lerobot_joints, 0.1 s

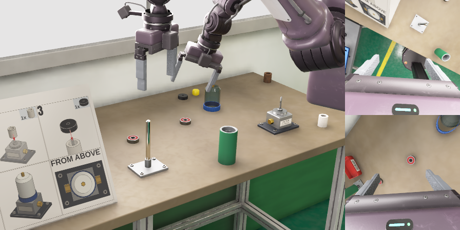R joints 112 32 -125 98 -49 1 25, 572 -120 145, 32 14 -94, -70 -64 -33, 110. L joints -19 137 29 115 -69 39 143, 428 289 312, 0 0 -100, 0 -100 0, 110. Torso joints 758. Camera -268 1327 762, 49 -78 -40, -84 -54 2
{"right_j1.pos": 111.8, "right_j2.pos": 31.7, "right_j3.pos": -125.0, "right_j4.pos": 98.4, "right_j5.pos": -49.4, "right_j6.pos": 1.2, "right_j7.pos": 25.3, "right_grip.pos": 100, "left_j1.pos": -19.1, "left_j2.pos": 136.8, "left_j3.pos": 28.6, "left_j4.pos": 115.3, "left_j5.pos": -69.1, "left_j6.pos": 39.1, "left_j7.pos": 142.7, "left_grip.pos": 100, "t1.pos": 758.4}

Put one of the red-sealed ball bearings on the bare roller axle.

{"right_j1.pos": 109.4, "right_j2.pos": 32.3, "right_j3.pos": -125.8, "right_j4.pos": 98.7, "right_j5.pos": -45.8, "right_j6.pos": -3.3, "right_j7.pos": 9.3, "right_grip.pos": 100, "left_j1.pos": -19.1, "left_j2.pos": 136.8, "left_j3.pos": 28.6, "left_j4.pos": 115.3, "left_j5.pos": -69.2, "left_j6.pos": 39.1, "left_j7.pos": 142.7, "left_grip.pos": 100, "t1.pos": 758.0}
